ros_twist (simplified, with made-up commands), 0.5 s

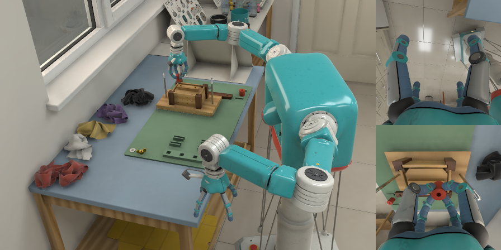R 473 -515 181, 0 0 -100, 38 -93 0, 21, tips 0 -17 123, 18 0 123, 0 18 123, -17 0 123. L 384 397 217, 0 0 -100, 51 -86 0, 126, tips 0 73 123, 73 0 123, 0 -73 123, -73 0 123. Base. Camera 460 1419 1224, -1 -82 -57, -100 5 -6

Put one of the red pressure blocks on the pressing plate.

right_twist: {linear: {x: -0.006, y: -0.027, z: -0.031}, angular: {x: 0.00, y: 0.00, z: 0.00}}
right_gripper: {position: 0.006}
right_thumb: {thumb_x: 0.000, thumb_y: 0.000, thumb_z: 0.000}
right_index: {index_x: 0.000, index_y: 0.000, index_z: 0.000}
right_middle: {middle_x: 0.000, middle_y: 0.000, middle_z: 0.000}
right_ring: {ring_x: 0.000, ring_y: 0.000, ring_z: 0.000}
left_twist: {linear: {x: 0.000, y: 0.000, z: 0.000}, angular: {x: 0.00, y: 0.00, z: 0.00}}
left_gripper: {position: 0.126}
left_thumb: {thumb_x: 0.000, thumb_y: 0.000, thumb_z: 0.000}
left_index: {index_x: 0.000, index_y: 0.000, index_z: 0.000}
left_middle: {middle_x: 0.000, middle_y: 0.000, middle_z: 0.000}
left_ring: {ring_x: 0.000, ring_y: 0.000, ring_z: 0.000}
cmd_vel: {linear: {x: 0.000, y: 0.000}, angular: {z: 0.000}}
